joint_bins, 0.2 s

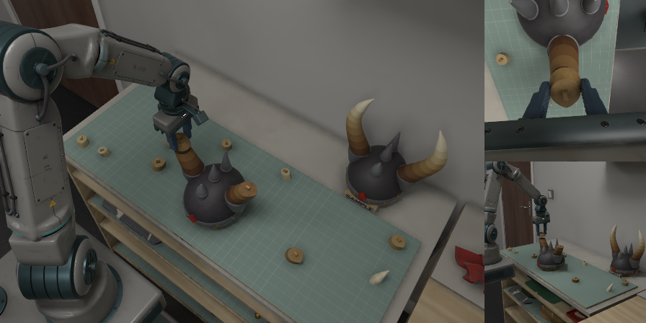R joints -37 19 -30 118 13 46 89, 473 80 220, 1 0 -100, -100 -1 -1, 42. Torso joints 559. Base. Camera 9 -441 1042, 49 34 -80, 59 -80 2

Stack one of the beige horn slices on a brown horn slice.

129 130 129 127 131 128 128 74 128 128 128 128
